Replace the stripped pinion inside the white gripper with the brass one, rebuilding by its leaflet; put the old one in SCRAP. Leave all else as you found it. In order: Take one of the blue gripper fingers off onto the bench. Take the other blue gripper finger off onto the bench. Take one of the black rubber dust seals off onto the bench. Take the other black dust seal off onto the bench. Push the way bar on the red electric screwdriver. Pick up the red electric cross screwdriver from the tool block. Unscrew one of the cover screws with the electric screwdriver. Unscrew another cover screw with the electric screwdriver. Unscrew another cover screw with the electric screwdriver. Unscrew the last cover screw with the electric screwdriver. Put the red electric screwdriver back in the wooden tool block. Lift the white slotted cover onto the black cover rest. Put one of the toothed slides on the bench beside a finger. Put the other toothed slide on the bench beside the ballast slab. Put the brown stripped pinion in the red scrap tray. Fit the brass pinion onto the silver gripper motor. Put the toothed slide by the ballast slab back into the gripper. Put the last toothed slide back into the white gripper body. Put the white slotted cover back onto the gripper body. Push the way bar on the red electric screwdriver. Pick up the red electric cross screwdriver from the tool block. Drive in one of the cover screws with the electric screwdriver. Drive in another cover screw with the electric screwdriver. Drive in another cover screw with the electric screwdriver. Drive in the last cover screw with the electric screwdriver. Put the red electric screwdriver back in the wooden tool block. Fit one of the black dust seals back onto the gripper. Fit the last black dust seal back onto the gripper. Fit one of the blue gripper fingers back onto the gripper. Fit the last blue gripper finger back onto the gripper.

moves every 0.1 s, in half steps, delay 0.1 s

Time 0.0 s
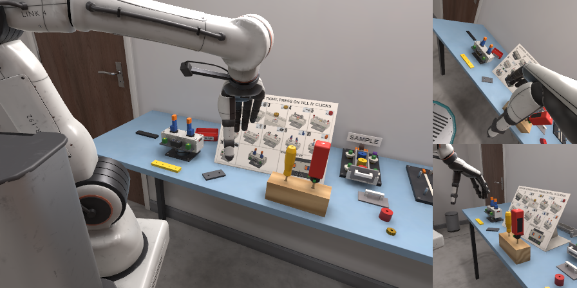C527 R512577414500600499506501600137t521485675i530648677m506649678r482650673l460647646e416501361

hold
B498495500
B493483500
B488471500
B487466500
B490473500
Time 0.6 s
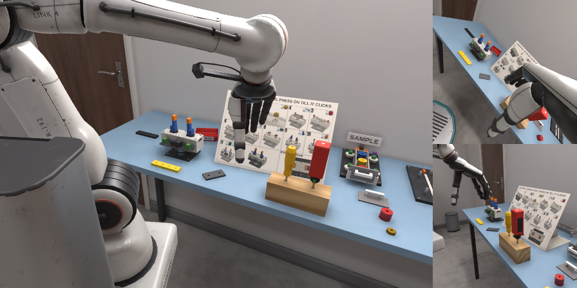C527 R523577409500600499506501600137t521484675i530648677m506649678r482650673l460647646e426501356

B495487500
hold
hold
hold
hold
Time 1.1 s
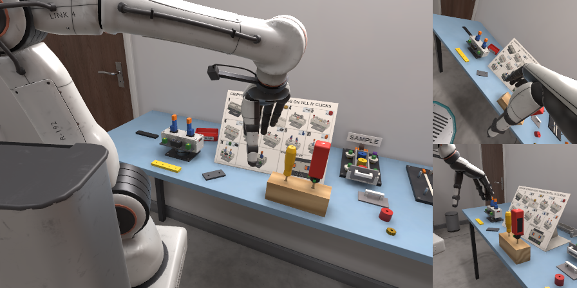C527 R526577407500600499506501600137t521484675i530648677m506649678r482650673l460647646e429501354

hold
R500506500e500508500
R500520500e500522500
R500536500e500536500
R500548500e500542500
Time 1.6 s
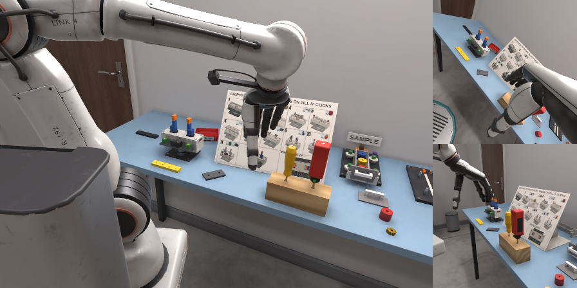C527 R526581407500600499506501600137t521484675i530648677m506649678r482650673l460647646e429503354

R500552500e502542501
R499550502e500542500
R499544502e500542500
R500538500e500542500
R500538500e500542500
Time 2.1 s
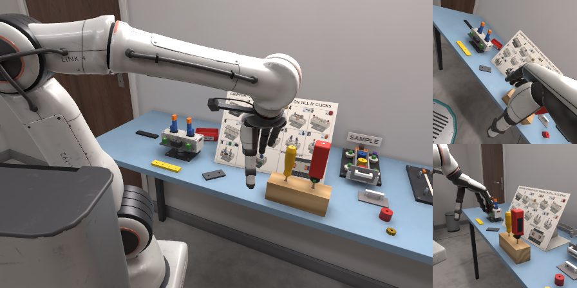C527 R526594407499600499506501600137t521484675i530648677m506649678r482650673l460647646e429515354

R500538500e500542500
R500530500e498540499
R500516500e498530499
hold
hold
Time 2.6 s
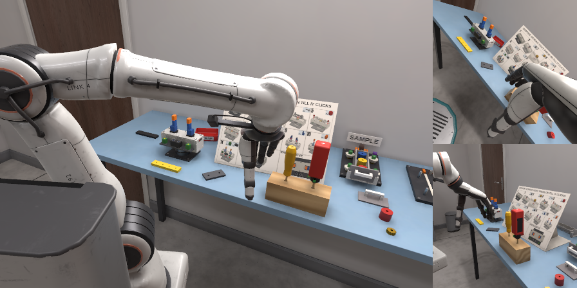C527 R526601407500600499506501600137t521484675i530648677m506649678r482650673l460647646e429525354

hold
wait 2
Ri499500500m500497500
Ri497500500m500473498r500485502l500497502
Ri494500500m501438479r501441491l502469509
Ri493500499m502423446r502416458l509424494
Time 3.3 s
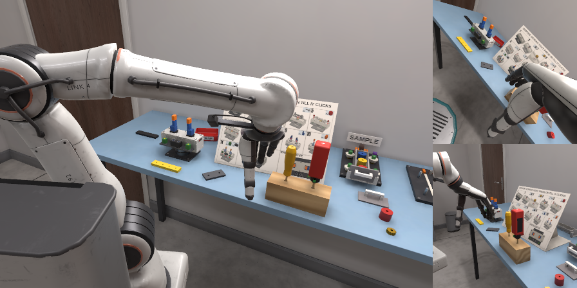C527 R526601407500600499506501600137t521485675i529648677m506641678r482647673l460646646e429525354

Rm503444439r503429424l510414454
Rm502476457r501467434l505446433
Rm501495483r501493470l502484452
Rm500499491r501500496l500501479
Ri500501500m500500493r501501496l501501493
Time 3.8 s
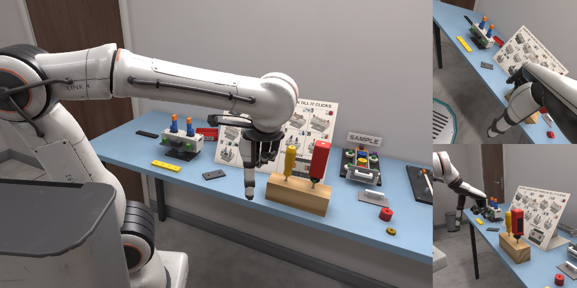C527 R526601407500600499507501600097t521484675i522643678m509562612r485556599l469554591e429525354

R506498506t500506501i500496500l501501495
R513494513500502500500t500511501i500490500
R524490525502504501500t500513501i500488500
R533486538502504501500t500513500i500489499
R536484547500506500500t499512500i499488500
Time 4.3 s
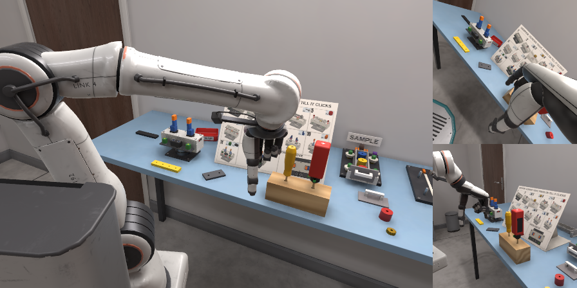C527 R529600410499600500508500600081t522495677i522633678m509562605r486557594l470555585e432524354

R534480555503506499500t499513500i499488500
R529480559504506498500t500513500i500487500
R522480562504506498500t500512500i500488494
R513480565504508498500t501510499i501488487
R505480567506508499500t501509494i502488480
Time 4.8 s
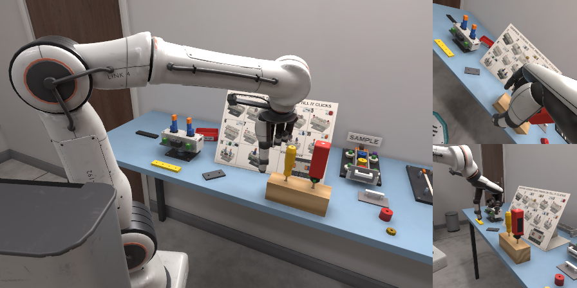C527 R538595425498600500513500599052t521515677i522613677m509562605r486557594l470555585e444522355

R496480569506506499500t500510486i502489485
R489482569503506499500t500509484i501491492
R480484565503506499500t499503491i500497498
R475486562506506499500t501505491i500497500
R468488561506506499500i500499500
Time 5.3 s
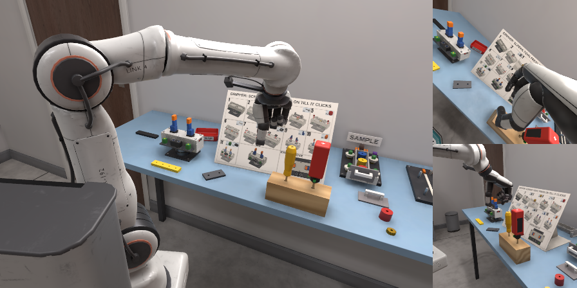C527 R537591444498600501519500598029t522529661i524597657m509562605r486557594l470555585e449521356

R461488561504508500500
R458490558504508500500t501503498
R454492556506506499500
R452492552504506500500t501503500
R450494551504506500500t500503500i500498499
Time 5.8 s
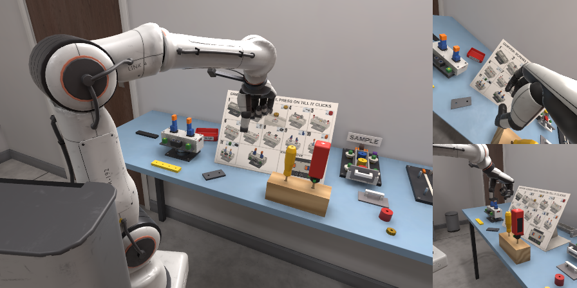C527 R527588460498600503526498597023t523534655i524596657m509562605r486557594l470555585e450521354

R449496550504506500500t501504499i501496498m500500497r500501497l500501498
R447496549503506499500t500501500i500498500m500501500r500500499l501500500
R447498546503506499500t500501500i500501500m500500501l500500501
R445500545504506500500r500500501
R444500543503506502500i500501500m500500501r500500501
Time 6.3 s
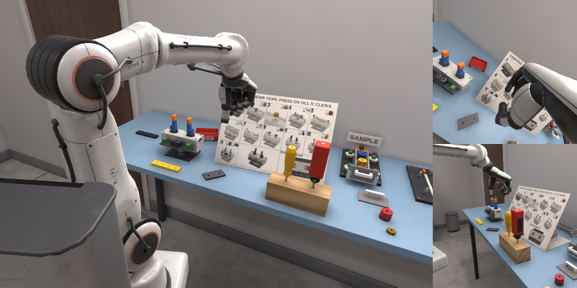C527 R514588474499600504532496595019t524538654i524594656m509562605r486557593l470555584e451521353

R443500542503506502500
R443502542503506502500
R442506539502506501500
R443506537503504499500
R441508536504504500500
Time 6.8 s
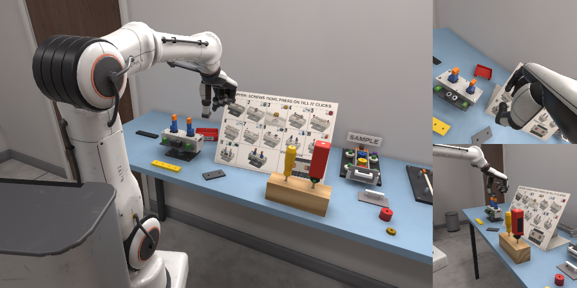C527 R498588486498600506538495593019t524538654i524595656m509562605r486557594l469556585e454521354

R440510535503506502500
R440514535502506501500
R443518533502506501500
R451522528503506502500
R461524520
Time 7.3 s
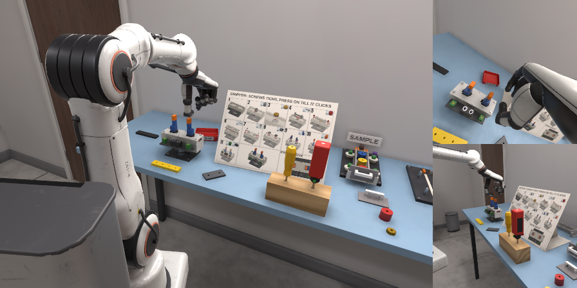C527 R482592496499600507543494590019t524538654i524595656m509562605r486557594l469556585e456521358

R476524511502502501500
R491516504
hold
hold
R501498498
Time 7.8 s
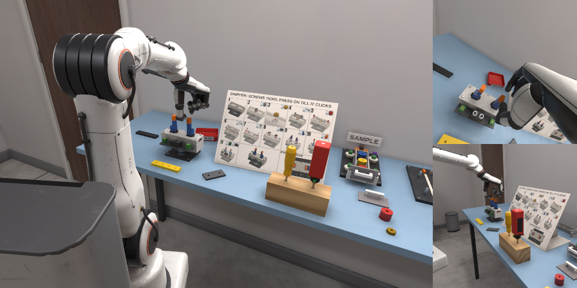C527 R476597500499600508545493589019t524538654i524595656m509562605r486557594l469556585e456521361

hold
R503502499
R511514502500504500500
R517528504500506500500
R512542503
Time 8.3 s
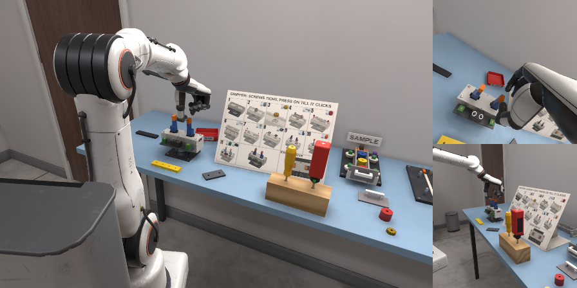C527 R478599500499600508547493588019t524538654i524595656m509562605r486557594l469556585e456521361

R504552500
R501560498
R501554498
R501542498
R501528498
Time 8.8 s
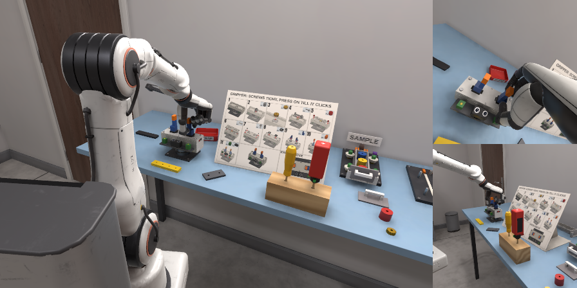C527 R479614500499600508547493588019t524538654i524595656m509562605r486557594l469556585e457521365

hold
hold
hold
hold
R501500498
hold
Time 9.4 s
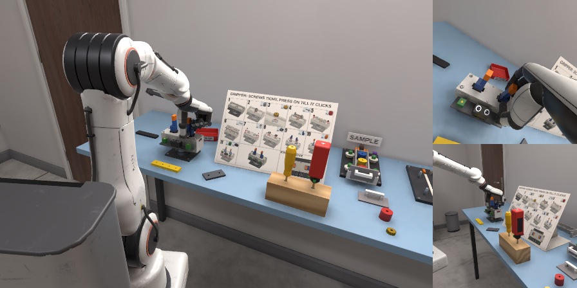C527 R479616500499600509547493588019t524538654i524595656m509562605r486557594l469556585e457521366

Rt500505500i500495500
hold
hold
Ri501495500
Ri501495500
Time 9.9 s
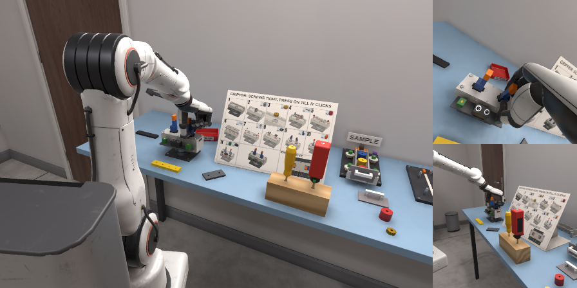C527 R479616500499600508547493588013t524543654i524591656m509562605r486557594l469556585e457521366

Rt501501500i501495500
Rt500503500i500495500
Rt500504500i500495500
Rt500504500i500495500
Rt501501499i501497498m500500499r500500499l501500499
Rt501506497i501494496m500500496r500500496l501500496
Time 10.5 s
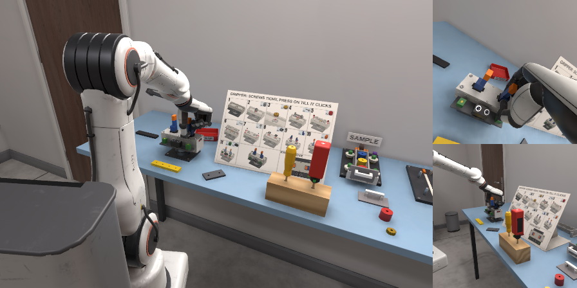C527 R479616500499600509547493588007t524545655i525585657m509562605r486557594l469556585e457521366

Rt501510495i502490494m500500495
Rm500500495r500500496l501501496
Rt501511496i502489496m500500495r500500496l501501496
Rm500500496r500500496
Rm500500496r500501496l500501497
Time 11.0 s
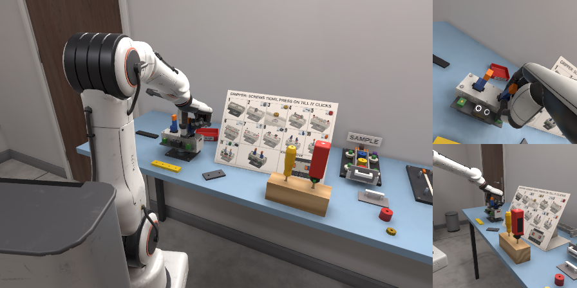C527 R479616500499600508547493588006t524546654i526584656m509562598r486557588l470557579e457521366

Rm500500496r500501496l500501497
hold
Rm500500496r500501496l500501497
R499496497
Rm500501497r499501497l500501497
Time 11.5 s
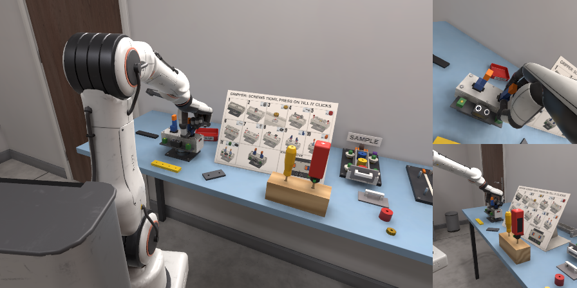C527 R479616500499600508547493588006t524546654i526583657m509562592r486558582l469558575e457521366

hold
Rm500502498r499502499l500501499
hold
R501496498
R501486498r500502499
R501474498
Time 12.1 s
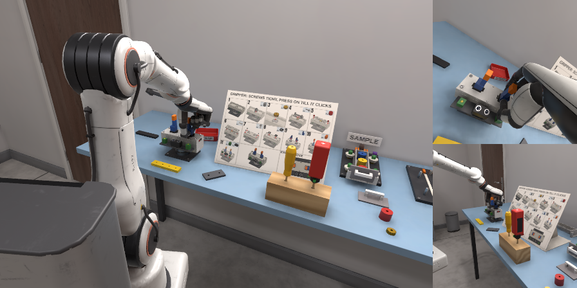C527 R479616500499600508547493588007t524546654i526583657m509564589r486560580l469560573e457521366

R500462500
R501460503
R510466518
R520480539
R526496567
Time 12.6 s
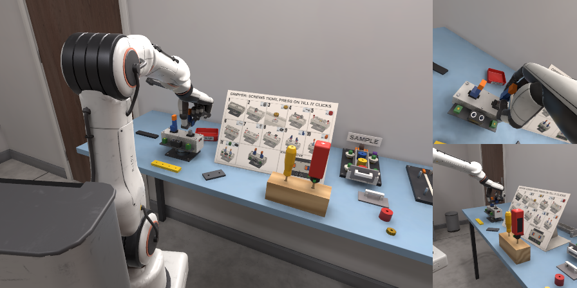C527 R480607503499600509547493588007t524546654i526583657m509564589r486561579l469560572e457521365

R526506586
R516516593
R502524594503498499500
R482534588
R464538579
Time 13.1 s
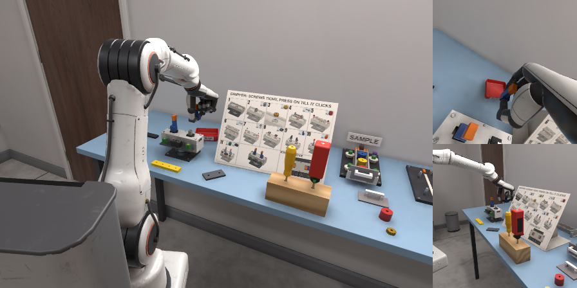C527 R484611527498600507546495589007t524546654i526583657m509564589r486561579l469560572e460526389

R442544568504500500500
R431546553
R424552541
R423556531503498499500
R429564521
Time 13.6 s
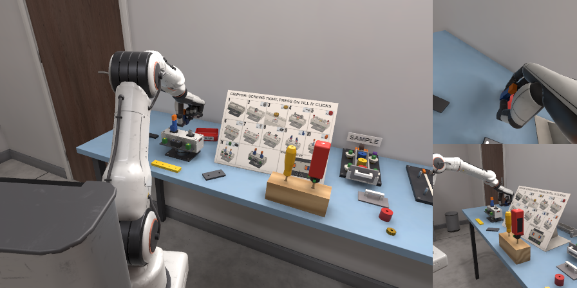C527 R465626544498600507546494589007t524546654i526583657m509564589r486561579l469560572e456535408

R442568513
R466560505
R490546501
R498530499
R501516498
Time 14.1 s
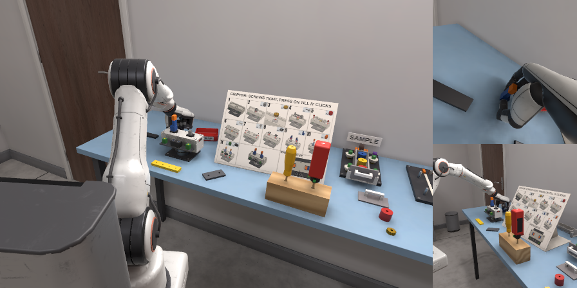C527 R457641547499600508545493589007t524546654i526583657m509564589r486561579l469560572e453539414

hold
hold
Rt501508497i501493496
Rt500502499i500498499
Rt500499500i500501500
Rt500498500i500501500
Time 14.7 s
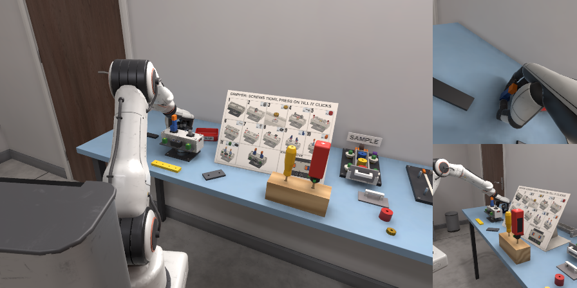C527 R457642546498600508545493589007t524546654i526584657m509564589r486561579l469560572e453540414

Rt500498500i500501500
Rt500497500i500502500
Rt499493501i499508500m500499503r500499502l500499502
R499500497t499489501i498512499m500499508r500496505l501497504
Rt499489501i499508499m500499508r500497509l501497508
Rt499491502m500500509r500499506l501499505
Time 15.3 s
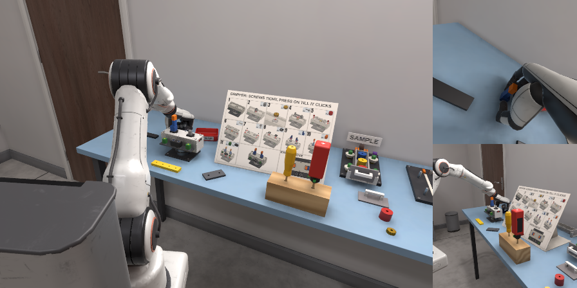C527 R457642546498600508545493589017t524540654i525593657m509563592r486559582l469558574e453540414

Ri500499500m500500508r500500503l500499503
Rm500499507r500500503l500500502
R501502498
Rt500497501r500500503l501500502
Rm500500501r500500503l501500502
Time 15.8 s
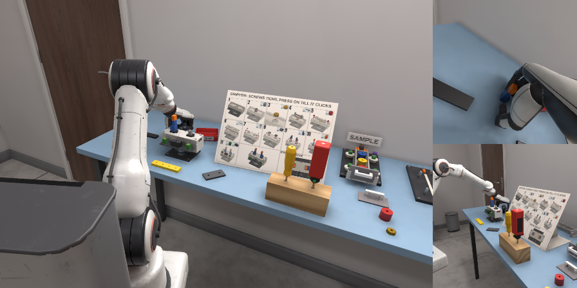C527 R457642547498600508545493589024t523534654i524595656m509562604r486558590l469556581e453540414

R501498498t501498501r500500503l501500502
R499482497l501500502
R499458497t500499502r500499501
R501432498t500503500l500499501
R502418497t500506499
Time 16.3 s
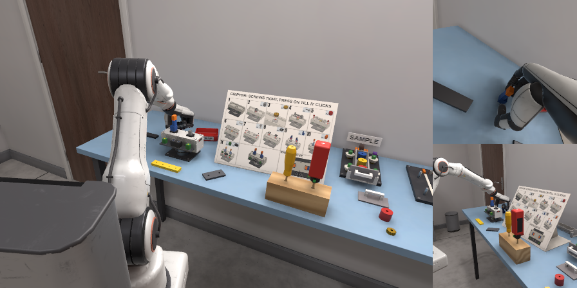C527 R457636546498600508545493589025t524532656i524595656m509562605r486557593l470556584e453539413

R502414494501500503500
R504410486504498505500
R507412467505498508500
R507416448504500509500
R510422433502500511500
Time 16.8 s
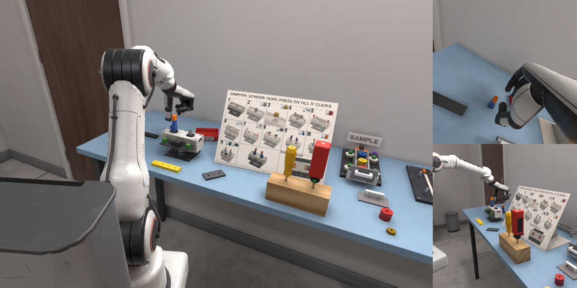C527 R458613542494599512545492589020t524538654i524595656m509562605r486557594l469555584e454532403

R512434425502500511500
R513442416504500512500
R511452412504500509500
R512466410504500509500
R512482415501500510500
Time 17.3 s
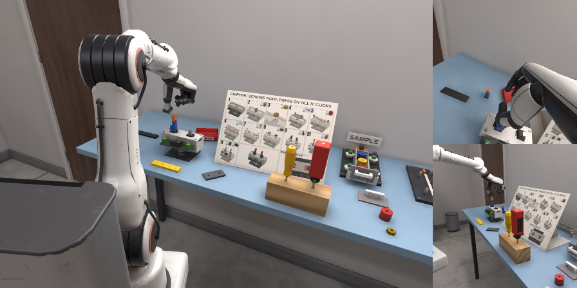C527 R460597520485597517546491588020t524538654i524595656m509562605r486557593l469555584e456523378

R511504438500500507500
R507518464500500504500
R502518485498500503500
R500506496
hold
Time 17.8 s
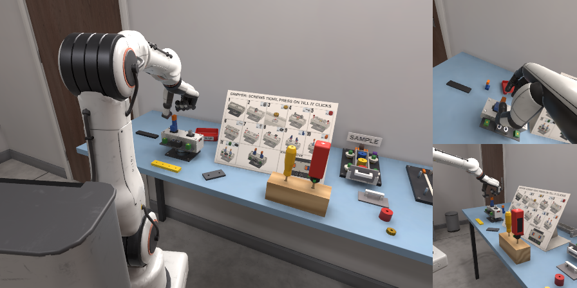C527 R461598509480596519546493588020t524538654i524595656m509562605r486557593l469555584e456521364

hold
R502516497500498500500
R502534497
R501548498500498500500
R501554498
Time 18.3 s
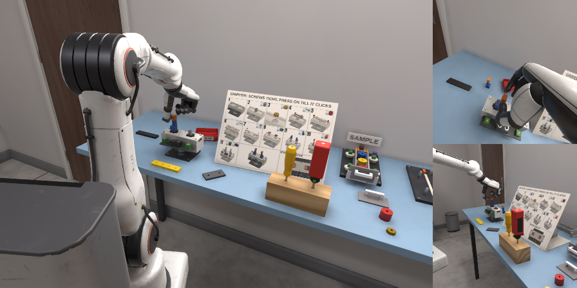C527 R461603509480596518545493589020t524538654i524595656m509562605r486557593l469555584e456521365

R501552498
R499544497
R499532497
R501520498
R501512498
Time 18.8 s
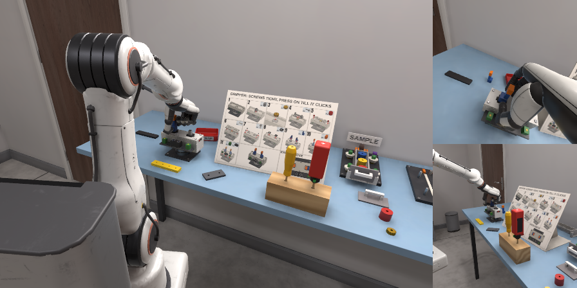C527 R461615509480596518545493589020t524538654i524595656m509562605r486557593l469555584e457521369

R501502498
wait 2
Rt500501500i500498500
Rt500503500i500495500
Rt500503500
Rt500503500i500495500
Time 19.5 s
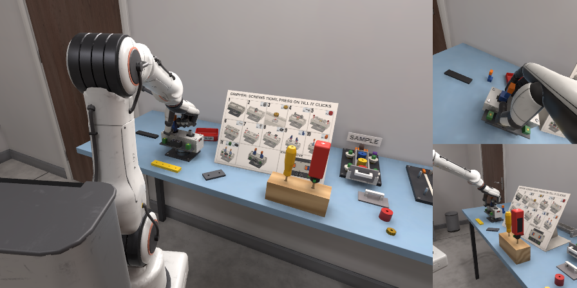C527 R461616508480596518545493589017t524539655i524592656m509562605r486557593l469555584e457522369

Rt500503500i500495500
Rt500503500
Rt500503500i500495500
Rt500503500i500495500
Rt500503500i501495500
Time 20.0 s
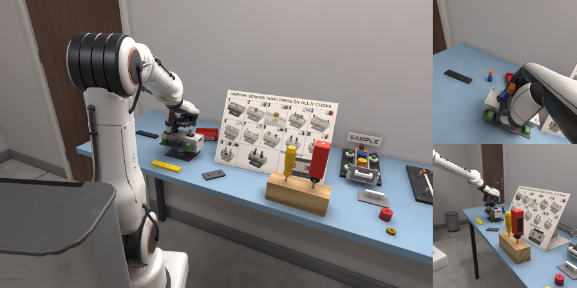C527 R461616509480596518545493589009t524544655i525586657m509562605r486557593l469555584e457522369

Rt500504500i500501500
Rt501503499i501496498m500500499r500500499l501500499
Rt501506497i501492496m500500496r500500496l501501497
Rt501509495i502488494m500499495l501501496
Rm500500495r500500496l501501496
Rt501511496i502489495m500500495r500500496l501501496
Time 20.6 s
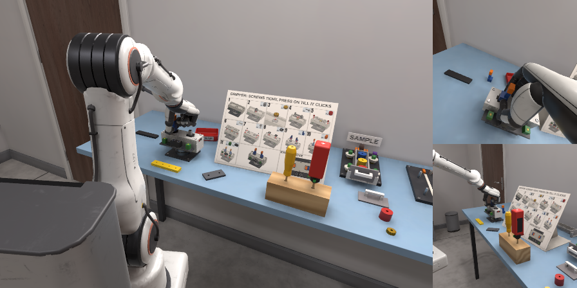C527 R461616509480596518545493589006t525546654i525584656m509561601r486557590l470556581e457522369

Rm500500496r500500496
Rm500500496r500501496l500501497
R501496498m500500496r500501496l500501497
R501486498
R501474498m500500496r499501496l500501497
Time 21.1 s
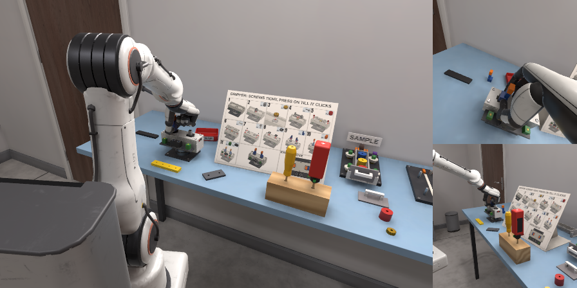C527 R461616509480596518545493589006t524546654i525584656m509562594r486557584l470558576e457522369

R499462497
R496458500m500501497r499502498l500501498
R476468504
R451486509m500502498r500502499l500501499
R424510515
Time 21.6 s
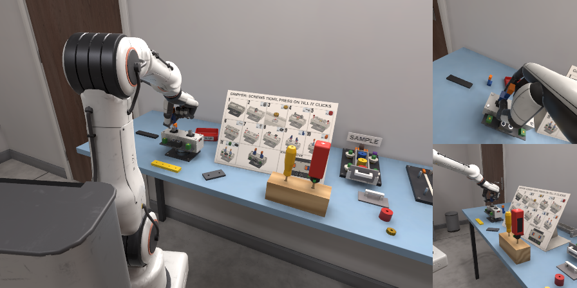C527 R459608509480596518545493589006t524546654i525583656m509562590r486559581l469559573e456521367

R406528521r500502499
R400544519499500502500
R405548518
R410556518
R417566515
